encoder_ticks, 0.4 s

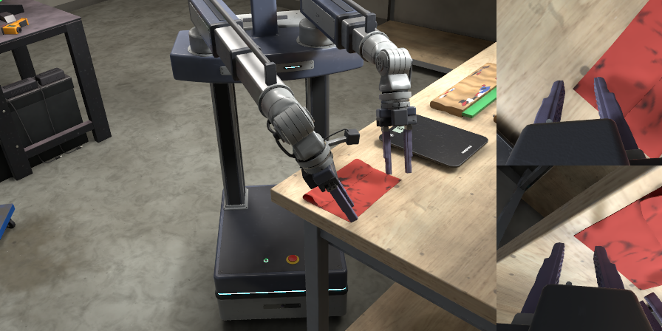R joints -17 163 192 26 -83 104, 766 166 932, -2 46 -89, -100 -4 0, 32. L joints 14 34 49 6 -63 -14, 627 294 932, 46 1 -89, 4 -100 0, 32. Torso joints 655. Camera 1640 33 1633, -83 -6 -55, -2 100 -8
1849,163,192,2349,1101,3226,32,2212,34,49,2121,1326,1892,32,655

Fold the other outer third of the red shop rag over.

1834,165,194,2298,1099,3244,32,2206,43,58,2102,1279,1904,32,654
